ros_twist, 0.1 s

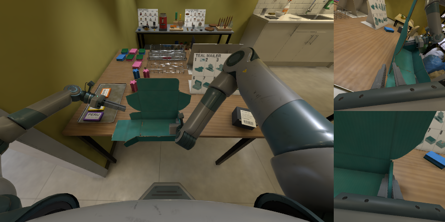R 542 -74 810, 79 1 -61, 1 -100 0, 9. L 589 271 876, 4 -86 -51, -84 -31 45, 24. Base. Head 0 50. Camera 131 2 1400, 64 0 -77, 0 -100 0

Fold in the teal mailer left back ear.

right_twist: {linear: {x: 0.000, y: 0.000, z: 0.000}, angular: {x: 0.00, y: 0.00, z: 0.00}}
right_gripper: {position: 0.000}
left_twist: {linear: {x: 0.015, y: 0.004, z: -0.035}, angular: {x: 0.12, y: 0.58, z: 0.39}}
left_gripper: {position: 0.020}
cmd_vel: {linear: {x: 0.000, y: 0.000}, angular: {z: 0.00}}
head: {pan: 0.00, tilt: 0.00}
